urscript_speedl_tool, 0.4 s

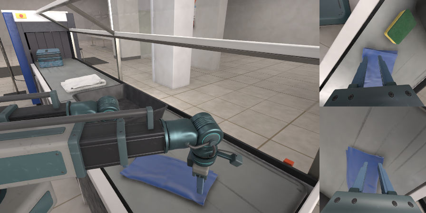R 127 462 409, 10 97 21, -40 23 -89, 30. L -128 461 523, 10 97 21, 13 -22 97, 30. Camera 529, 0 42 91, 100 1 0

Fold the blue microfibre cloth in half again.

speedl(in_tool([0.007, -0.054, 0.018, -0.13, 0.00, 0.00]), a=5) # right
rq_move(159) # right
speedl(in_tool([-0.018, 0.051, 0.020, 0.11, 0.06, -0.69]), a=5) # left
rq_move(158) # left
